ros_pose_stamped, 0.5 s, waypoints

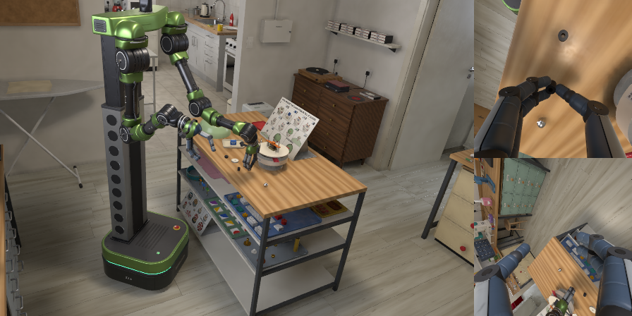R 505 -362 327, 62 -12 -78, -78 -1 -62, 72, tips 0 -45 145, 12 44 147, -12 44 147. L 617 75 60, -4 -8 -100, 38 92 -9, 5, tips 0 11 144, 12 -11 146, -12 -10 146. Base. Camera 1009 -1755 1093, -22 86 -47, 95 29 9
right_pose: {position: {x: 0.5050, y: -0.3621, z: 0.3266}, orientation: {x: -0.654, y: 0.678, z: -0.273, w: 0.192}}
right_gripper: {position: 0.0722}
right_thumb: {thumb_x: 0.0000, thumb_y: -0.0450, thumb_z: 0.1451}
right_index: {index_x: 0.0115, index_y: 0.0441, index_z: 0.1466}
right_middle: {middle_x: -0.0115, middle_y: 0.0444, middle_z: 0.1468}
left_pose: {position: {x: 0.6174, y: 0.0747, z: 0.0597}, orientation: {x: -0.195, y: -0.980, z: 0.044, w: 0.012}}
left_gripper: {position: 0.0052}
left_thumb: {thumb_x: 0.0000, thumb_y: 0.0114, thumb_z: 0.1441}
left_index: {index_x: 0.0115, index_y: -0.0115, index_z: 0.1462}
left_middle: {middle_x: -0.0115, middle_y: -0.0103, middle_z: 0.1459}
base: {forward: 0.0000, left: 0.0000, turn_left: 0.000}

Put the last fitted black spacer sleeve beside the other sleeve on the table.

right_pose: {position: {x: 0.5046, y: -0.3621, z: 0.3268}, orientation: {x: -0.654, y: 0.678, z: -0.273, w: 0.192}}
right_gripper: {position: 0.0727}
right_thumb: {thumb_x: 0.0000, thumb_y: -0.0450, thumb_z: 0.1452}
right_index: {index_x: 0.0115, index_y: 0.0442, index_z: 0.1465}
right_middle: {middle_x: -0.0115, middle_y: 0.0448, middle_z: 0.1468}
left_pose: {position: {x: 0.6125, y: 0.0687, z: 0.0480}, orientation: {x: -0.195, y: -0.980, z: 0.045, w: 0.012}}
left_gripper: {position: 0.0000}
left_thumb: {thumb_x: 0.0000, thumb_y: 0.0044, thumb_z: 0.1421}
left_index: {index_x: 0.0115, index_y: -0.0052, index_z: 0.1440}
left_middle: {middle_x: -0.0115, middle_y: -0.0051, middle_z: 0.1440}
base: {forward: -0.0001, left: -0.0001, turn_left: 0.000}
